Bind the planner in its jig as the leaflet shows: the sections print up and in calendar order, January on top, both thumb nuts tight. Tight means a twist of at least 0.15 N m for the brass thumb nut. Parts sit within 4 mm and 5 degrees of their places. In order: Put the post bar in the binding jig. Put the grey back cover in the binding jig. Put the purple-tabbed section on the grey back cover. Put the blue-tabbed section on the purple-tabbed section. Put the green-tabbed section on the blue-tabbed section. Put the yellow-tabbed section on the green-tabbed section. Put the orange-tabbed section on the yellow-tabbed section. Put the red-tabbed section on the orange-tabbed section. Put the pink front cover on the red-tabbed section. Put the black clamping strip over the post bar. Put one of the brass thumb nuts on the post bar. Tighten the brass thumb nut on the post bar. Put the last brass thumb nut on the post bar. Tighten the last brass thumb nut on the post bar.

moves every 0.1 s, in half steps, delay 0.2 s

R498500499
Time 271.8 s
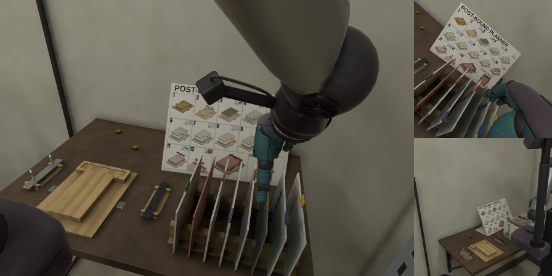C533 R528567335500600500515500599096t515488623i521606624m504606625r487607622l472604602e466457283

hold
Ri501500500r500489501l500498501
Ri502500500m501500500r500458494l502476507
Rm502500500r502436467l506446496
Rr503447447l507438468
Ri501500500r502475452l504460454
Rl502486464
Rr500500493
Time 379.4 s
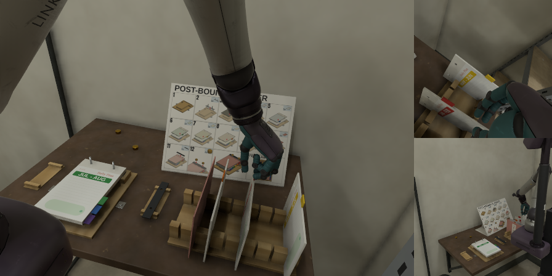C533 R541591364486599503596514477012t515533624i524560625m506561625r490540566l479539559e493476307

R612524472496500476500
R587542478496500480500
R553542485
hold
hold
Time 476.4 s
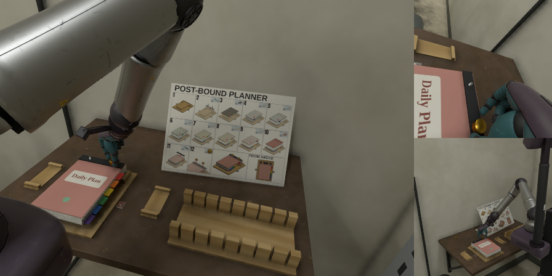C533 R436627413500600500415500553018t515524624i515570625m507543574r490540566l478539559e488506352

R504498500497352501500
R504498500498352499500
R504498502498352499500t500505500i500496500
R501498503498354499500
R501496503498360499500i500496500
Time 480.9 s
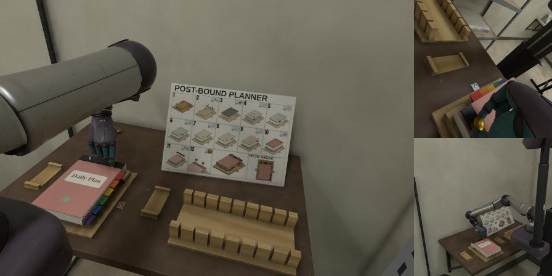C533 R437627414501600500517500401008t515530624i515562625m507545563r490543556l478542551e469540371

Rt501494500i500506500m500500502r500499502l500499501
Ri500506500m500497504r500497503l501498505
Rt500497500i500504500m500498508r500498506l500499503
Rm499499507l501498505
R501500498500476500500m499501506r500500503l500499504
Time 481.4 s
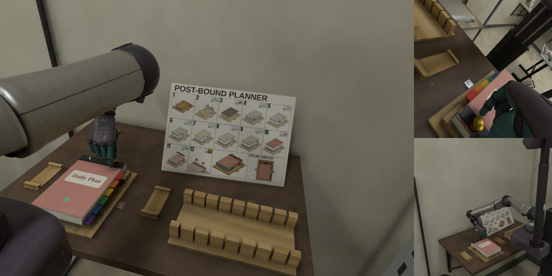C533 R437627414501600500511500401017t515524625i515570625m507542567r490540559l478540554e469541371

R501500498500434500500m499501504r500500502
R499498497500392500500m500500502r500500502
R499498497500366500500m500500502r500500502l500500502
R499498497500356500500r500500502e488450503
R501498498498352499500m500501501r500500502l501500501
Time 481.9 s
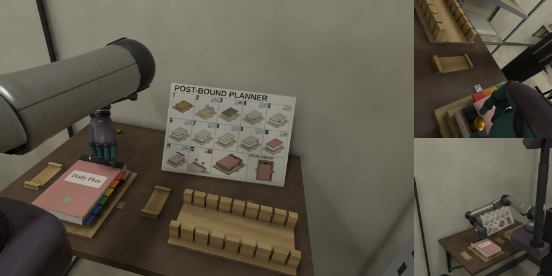C533 R437627414500600500553500415018t515523625i515570625m506543573r490540564l478539559e466537372

R502498496499352497500
R502498496501352498500e523440484
R502498496501352498500
R502498496500352500500
R500498496500352500500
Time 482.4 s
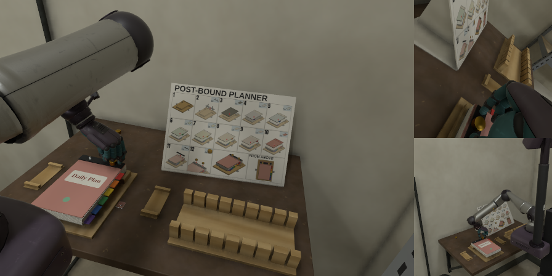C533 R437627414500600501600500498018t515523624i515570625m506544574r490540566l479539560e468525370

R500498496500352500500e562438451
R500498496500352500500
R500498496500352500500e575448435
R501498494500352500500
R501498494500352500500
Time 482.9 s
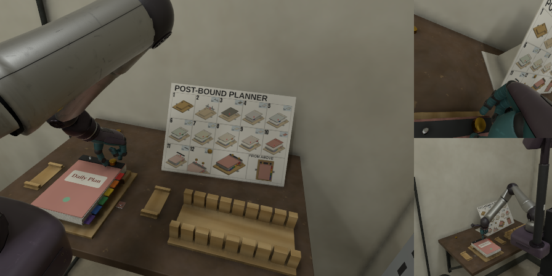C533 R437627414500600500548500588018t515523624i515570625m506544574r490540566l479539560e479513361

R501498494502352501500e555464442
R502498496501352503500
R503498497501352503500
R506498496499350502500
R506498496500350500500e495514511
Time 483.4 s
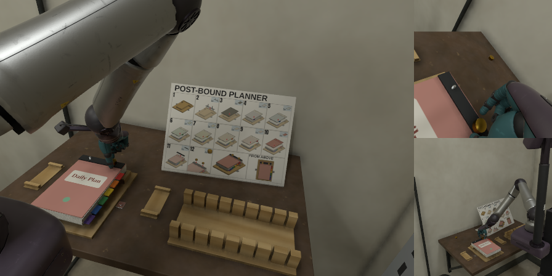C533 R436627414500600500452500588018t515523624i515570625m506544574r490540566l479539560e488505351

R508498497500352500500
R505496498499352502500
R504498500497352501500
R504498500497352501500
R504498502498352499500
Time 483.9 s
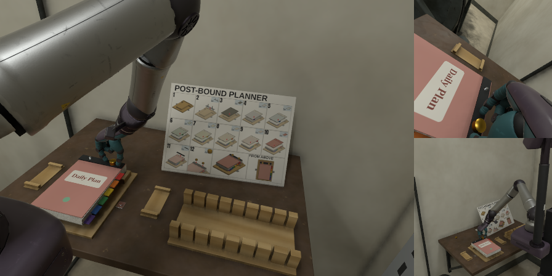C533 R436627413500600501401500516018t515523624i515570625m506544574r490540566l479539560e485511356

R502498501498354499500t500505500i500496500
R501498503498354499500
R499496502498378499500t500505500
R498496504498420499500t500505500i500496500
R499496502498460499500t499500500i500496500
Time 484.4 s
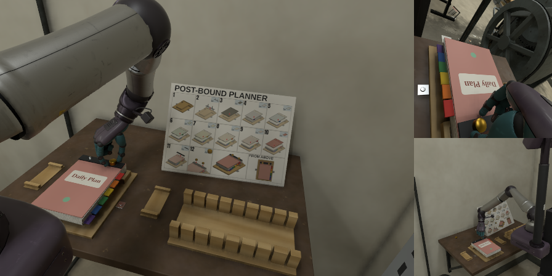C533 R437627413500600500437500423012t516528625i516567625m506544574r490540566l479539560e471522368

Ri500496500
Ri500496500
Ri500496500
Rt500501500i499499500
Rt501508498i501494498m500500499l500500499
